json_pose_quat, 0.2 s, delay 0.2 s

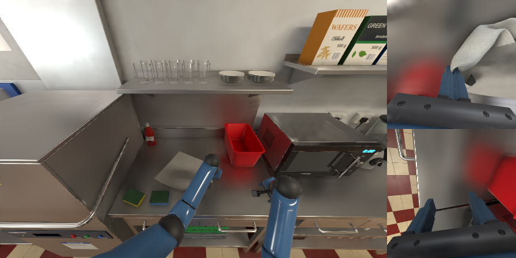R 465 -358 148, 41 -15 -90, 88 34 34, 66. L 597 -115 65, 24 -13 -96, 47 88 0, 2. Camera 118 0 773, 82 1 -58, 1 -100 0
{"right": {"position": [0.465, -0.358, 0.148], "rotation": [0.217, 0.572, 0.789, 0.059], "gripper": 0.066}, "left": {"position": [0.597, -0.115, 0.065], "rotation": [0.132, 0.241, 0.961, -0.034], "gripper": 0.002}}

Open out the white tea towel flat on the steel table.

{"left": {"position": [0.591, -0.127, 0.030], "gripper": 0.014}}
